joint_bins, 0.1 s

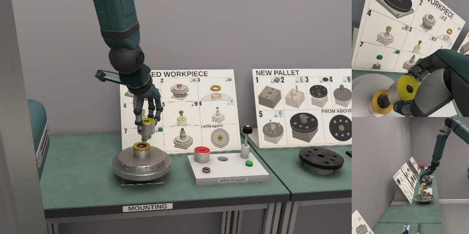R joints 40 39 123 -19 6, 456 -314 168, 5 4 -100, 70 -71 1, 41, tips 15 18 124, 24 75 125, 5 74 125. Torso joints 827. Camera -328 -173 483, 90 -26 -35, -27 -96 3

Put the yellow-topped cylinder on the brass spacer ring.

127 130 129 125 129 70 128 128 128 128 128 128 128 128 128 128
